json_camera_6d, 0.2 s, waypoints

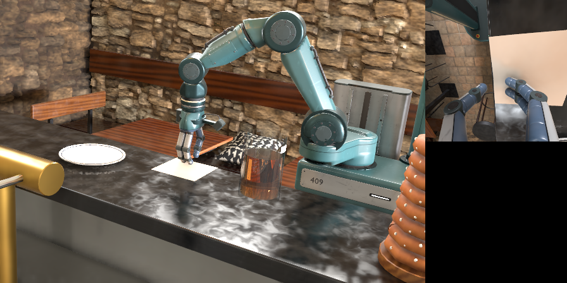R -53 36 1331, -4 93 37, -49 31 -82, 28, tips 0 -22 122, 10 21 123, -10 21 123. Camera 435, 9 -95 -28
{"arm": {"position": [-0.053, 0.036, 1.331], "rotation": [0.872, 0.216, -0.440, -0.489, 0.308, -0.817], "gripper": 0.028, "thumb": [0.000, -0.022, 0.122], "index": [0.010, 0.021, 0.123], "middle": [-0.010, 0.021, 0.123]}}

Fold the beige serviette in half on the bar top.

{"arm": {"position": [-0.055, 0.031, 1.354], "rotation": [0.864, 0.219, -0.453, -0.502, 0.304, -0.810], "gripper": 0.028, "thumb": [0.000, -0.022, 0.122], "index": [0.010, 0.022, 0.123], "middle": [-0.010, 0.021, 0.123]}}
